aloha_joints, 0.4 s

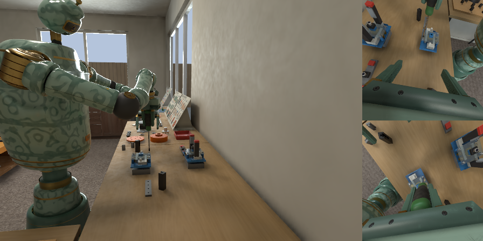R joints 73 1 -70 93 114 -132 -125, 411 67 997, 3 8 -100, 98 -22 1, 29. L joints 45 71 -56 109 132 -69 -52, 397 241 940, 0 -71 -71, -100 0 0, 100. Torso joints 354. Base. Camera 455 -958 1216, 11 97 -20, 99 -11 1
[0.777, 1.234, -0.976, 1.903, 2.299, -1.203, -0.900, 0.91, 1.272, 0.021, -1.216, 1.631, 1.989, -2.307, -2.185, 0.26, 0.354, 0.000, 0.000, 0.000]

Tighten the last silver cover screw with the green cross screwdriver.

[0.776, 1.233, -0.976, 1.902, 2.298, -1.202, -0.901, 0.91, 1.210, -0.007, -1.137, 1.597, 2.037, -2.424, -2.683, 0.00, 0.354, 0.000, 0.000, 0.000]
